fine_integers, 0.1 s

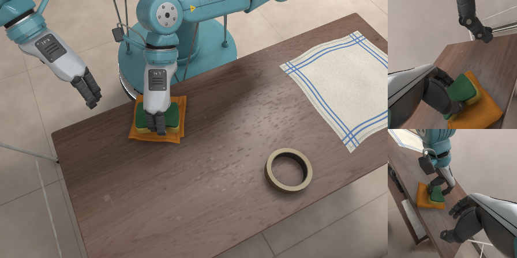R 455 -20 606, 0 0 -100, 41 91 0, 44, tips 15 18 125, 21 76 126, 4 76 125. L 430 125 533, 1 -2 -100, -94 -34 0, 38, tips 16 -18 124, 21 -70 125, 4 -73 125. Camera 711 302 1099, -44 -15 -89, -32 95 0
45495,-1965,60616,-6572,-30694,-52,4371,1473,1752,12481,2103,7601,12551,416,7646,12520,42974,12516,53336,25632,-17999,228,3812,1553,-1799,12447,2094,-6968,12510,448,-7253,12523

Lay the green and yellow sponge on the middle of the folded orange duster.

45490,-1966,60617,-6568,-30694,-52,4384,1487,1727,12482,2099,7622,12554,419,7665,12525,42974,12519,53335,25633,-18005,224,5381,1553,-846,12547,2094,-8482,12666,447,-8561,12628
